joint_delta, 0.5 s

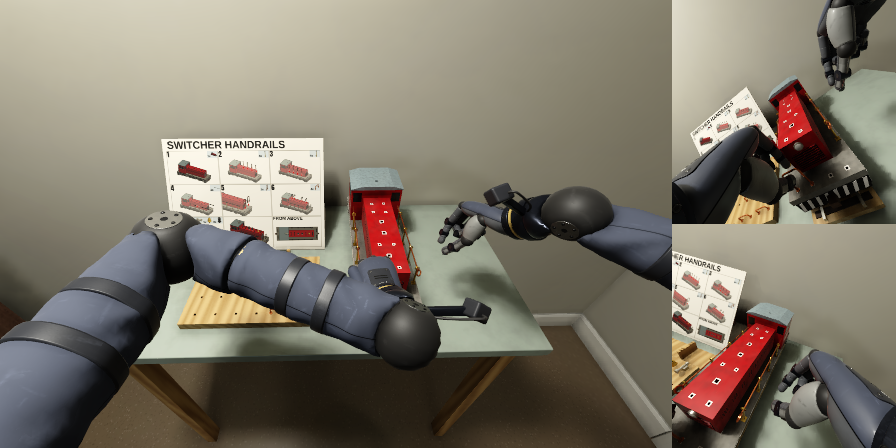R joints 71 71 -71 117 -111 50 -122, 535 -231 977, 4 42 -90, 100 0 5, 4, tips 15 32 125, 16 60 125, 6 43 74, -10 40 66, -21 39 59. L joints 83 0 -99 113 29 -110 113, 453 -86 933, 33 0 -95, -94 -10 -32, 2, tips 15 -34 124, 16 -59 125, 6 -44 74, -10 -40 66, -21 -39 60. Torso joints 658. Base. Camera 135 -2 1378, 76 -2 -65, -2 -100 0

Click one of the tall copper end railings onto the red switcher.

Rt500500499i500500500m500500499r500500500l500500500 L499500500500500500500498t500492500i501507500m500500500r500500499l500500500 B500500500
